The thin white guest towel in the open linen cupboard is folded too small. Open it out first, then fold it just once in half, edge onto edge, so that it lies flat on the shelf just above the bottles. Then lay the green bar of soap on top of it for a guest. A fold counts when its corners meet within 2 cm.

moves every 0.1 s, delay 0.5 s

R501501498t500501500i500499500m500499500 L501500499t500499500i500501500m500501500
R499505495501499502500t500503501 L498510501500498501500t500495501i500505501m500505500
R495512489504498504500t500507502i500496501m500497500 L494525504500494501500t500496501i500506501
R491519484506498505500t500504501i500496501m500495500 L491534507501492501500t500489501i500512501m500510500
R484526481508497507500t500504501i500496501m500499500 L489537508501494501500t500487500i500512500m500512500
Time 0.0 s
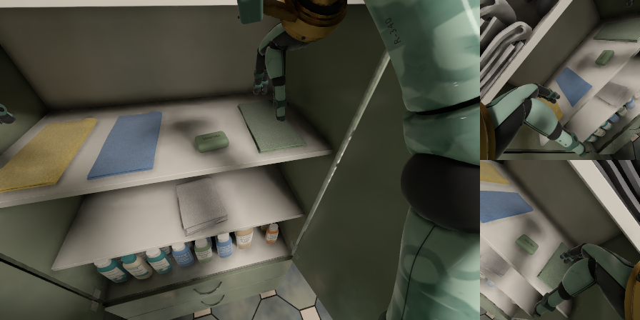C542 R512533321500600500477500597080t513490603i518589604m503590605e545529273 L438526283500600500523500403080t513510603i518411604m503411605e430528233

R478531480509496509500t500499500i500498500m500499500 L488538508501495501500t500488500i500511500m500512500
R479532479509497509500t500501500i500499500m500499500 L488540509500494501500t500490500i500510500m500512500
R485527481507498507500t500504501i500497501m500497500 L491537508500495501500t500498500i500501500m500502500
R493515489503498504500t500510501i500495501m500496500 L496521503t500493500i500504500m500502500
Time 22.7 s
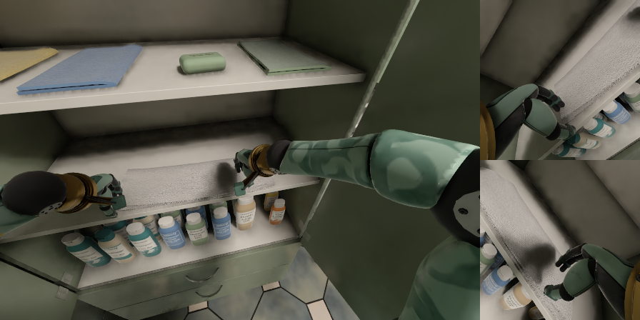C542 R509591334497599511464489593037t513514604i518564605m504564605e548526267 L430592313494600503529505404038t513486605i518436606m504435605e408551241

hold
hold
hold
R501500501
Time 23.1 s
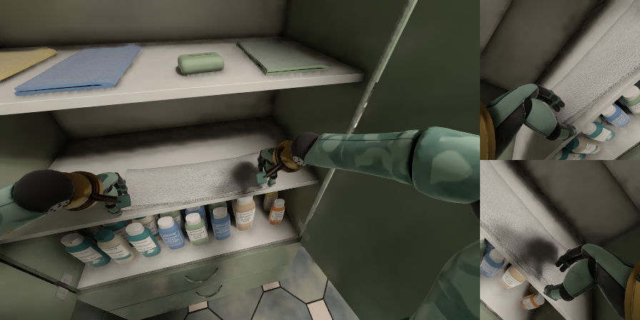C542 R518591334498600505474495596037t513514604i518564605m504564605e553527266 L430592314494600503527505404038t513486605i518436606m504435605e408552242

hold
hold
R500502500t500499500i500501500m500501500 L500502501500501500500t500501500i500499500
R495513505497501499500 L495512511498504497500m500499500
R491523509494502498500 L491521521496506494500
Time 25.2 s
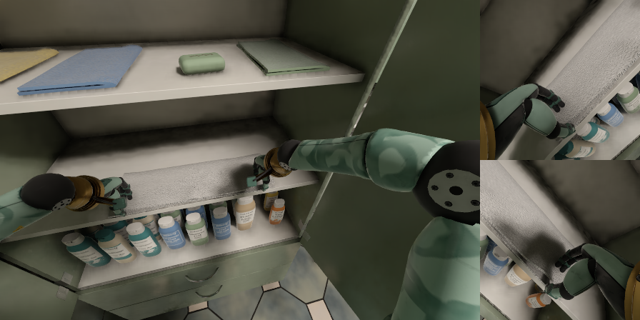C542 R515599337500600501475499597031t513518604i518563605m504562605e547529273 L428600317500600500521500402031t513481605i518437606m504438605e407556245

R501503501t500504500i500494500m500495500 L501503501t500494499i500506499m500501500
R501503501t500504500i500493499m500495500 L500503501t501489497i500509497m500503499
R501503501t500504500m500495500 L500503502t501488497
R501503501t499504500i500493499m500495500
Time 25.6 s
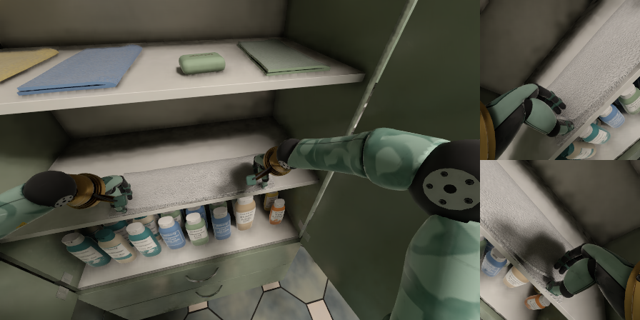C542 R515599338500600501475499597022t513522604i518557606m504557605e547530274 L428599319500600500521500402022t513478605i518442606m504443605e408555245

R501503501t499504500m500495500 L501502501i499504499
R501503500498500500500t500505500i500495500m499496500 L501502501m500499501
Rt500505500i500495500m499496500 Lt500497500i500503500m500499501
R502502499500500500500t500506500i500495500m500496500 L500501500t500497499m500500501
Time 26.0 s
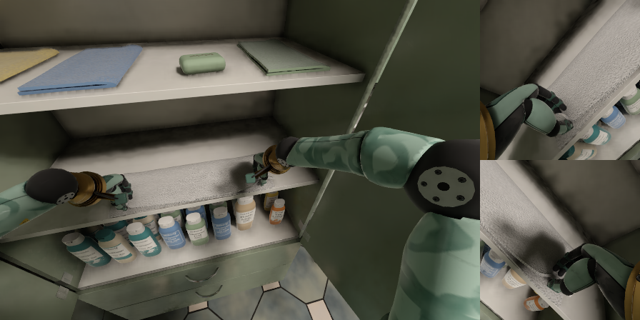C542 R515599339500600501475499597012t513527605i518552606m504551605e547530275 L428600320500600500521500402011t513472603i518448605m504447604e408556246

R501499500503500500500t500507499i500494499m500495500 L500498501503500501500i500504499
R501495502507500501500t500503499i500493498m500494500 L500494502507500502500t500496499m500501501
R501492502508500502500m500494500 L499491502508500502500
R501491501508500503500t500508498i499496499m500498499 L500490501509500502500i500504499m500501500
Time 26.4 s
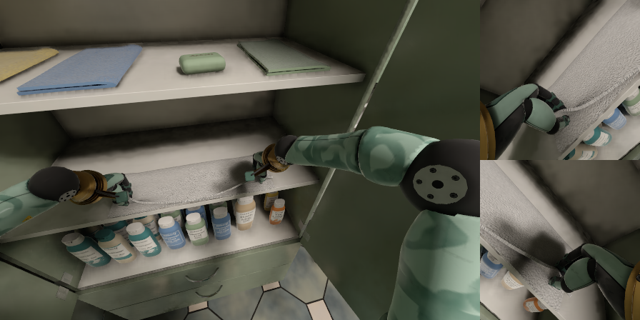C542 R515599340500600499475501597003t513530605i518547606m503546605e548531276 L428600321500600500521500402004t513467602i517451604m504449603e408555247

R501490501509500503500t501514496i499495498m501498497 L500490500509500502500t500495499
R501490501509500502500t501518495i498492497m501497497 L500490501509500502500m500501500
R501491502509500502500t501518494i498491496m501495497 L500490502508500502500i500505499
R501492502508500502500 L500491502508500502500t500495498m500502499
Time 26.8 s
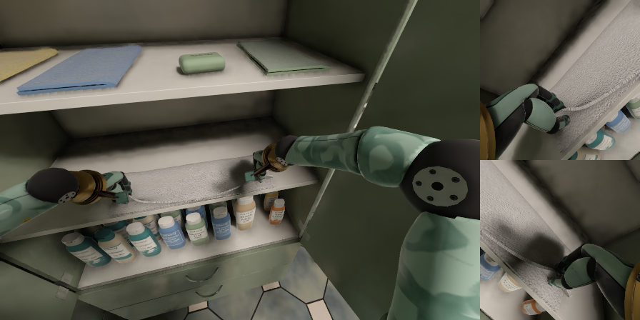C542 R515598341499600506475494597002t513529606i519544606m503543607e546529273 L427598322498600506521506402003t513467602i518452604m504450604e408555245

R501494501505500501500 L501495501i499506498
Lt500494498i499506498m500502499
hold
hold
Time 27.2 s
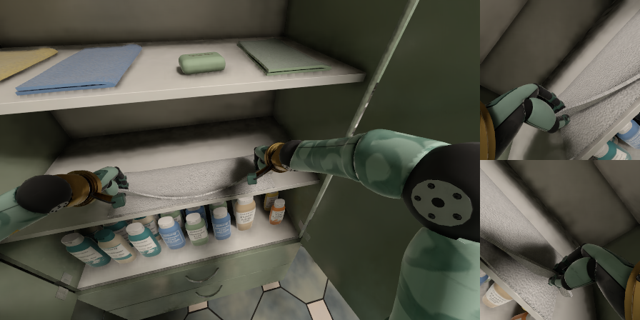C542 R515593343495598519476480595000t513531606i518544606m504544606e539527267 L427593323495598519520520404003t514466603i518452605m504450605e406555242

hold
hold
hold
hold
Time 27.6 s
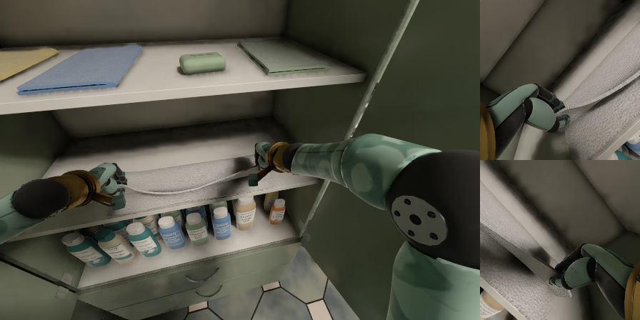C542 R515591344494597525476474594000t512532605i516544606m504544606e537526266 L427592324494597525520525405002t513467603i517452605m504451604e406556242

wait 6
R500492505506500502500e501502504 L500492505506500501500
R499485512511499503500 L498484512512500502500
R499480518515500504500 L497482515514500503500
R498482518515500504500 L497482516514500503500
R497484517514500503500 L497483517514500503500
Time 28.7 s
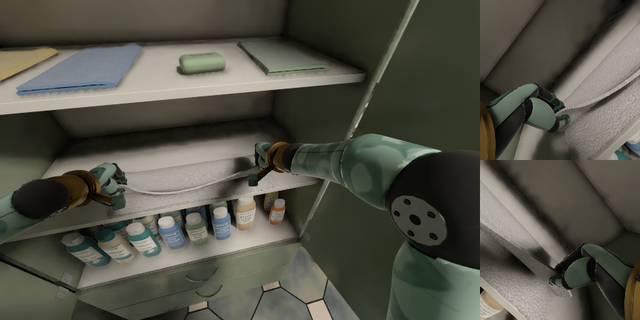C542 R515591343494597525476474594000t512532605i516544606m504544606e537526266 L427592324494597525520525405002t513466603i517452605m504451604e406556241

R497484518514500503500 L497485517514500503500
R496485518514499504500 L497485517514500503500
R497487519513499504500 L497486519513500503500
R496490524511500503500 L496489524511501503500e505509517
